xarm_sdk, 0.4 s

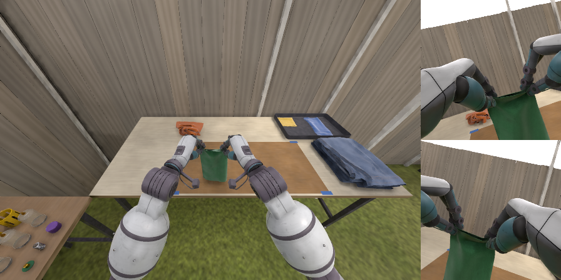R 561 -63 1103, 62 39 -68, 74 0 67, 0, tips 17 48 154, 30 62 155, 6 66 154. L 562 42 1102, 62 -39 -68, -74 -1 -67, 0, tips 19 -52 154, 30 -66 156, 6 -65 155. Base. Head 0 42. Camera 120 0 1549, 74 0 -67, 0 -100 0
right.set_servo_cartesian([560.5, -63.3, 1102.7, 135.6, -16.9, 105.9])
right.set_gripper_position(0)
right.move_thumb(17.2, 48.4, 153.9)
right.move_index(29.9, 62.1, 154.6)
right.move_middle(5.7, 65.6, 154.1)
left.set_servo_cartesian([562.5, 42.2, 1102.0, -135.5, -16.9, -105.5])
left.set_gripper_position(0)
left.move_thumb(19.5, -51.6, 153.7)
left.move_index(30.4, -66.4, 155.9)
left.move_middle(5.9, -64.6, 155.3)
base.move(0.0, 0.0, 0.0)
head.move(-0.1, 42.0)

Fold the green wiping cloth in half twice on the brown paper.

right.set_servo_cartesian([581.2, -64.1, 1088.2, 135.6, -16.9, 105.9])
right.move_thumb(22.6, 65.0, 148.9)
right.move_index(29.6, 51.8, 150.9)
right.move_middle(6.3, 61.9, 152.2)
left.set_servo_cartesian([582.7, 42.2, 1087.2, -135.5, -16.9, -105.5])
left.move_thumb(22.5, -64.6, 149.7)
left.move_index(29.7, -54.2, 151.7)
left.move_middle(6.4, -59.4, 152.9)
base.move(0.1, 0.1, 0.0)
head.move(-0.1, 41.9)
